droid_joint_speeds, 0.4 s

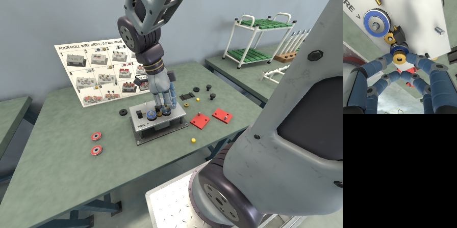R joints -15 -1 130 -13 63 53, 622 29 130, -13 -24 -96, 86 -51 1, 21, tips 19 -19 147, 18 18 146, -18 8 143, -18 -8 143. Torso joints 292. Base. Head -24 48. Camera 316 158 443, 61 -27 -74, -41 -91 0

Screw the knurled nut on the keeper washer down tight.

[0.31, 0.08, -0.09, 0.55, 0.14, 1.57, 0.96, 0.000, 0.003, -0.001, 0.000, -0.012, -0.006, 0.000, -0.010, -0.005, 0.000, 0.010, -0.005, 0.000, 0.000, 0.000, 0.000, 0.00, 0.00]
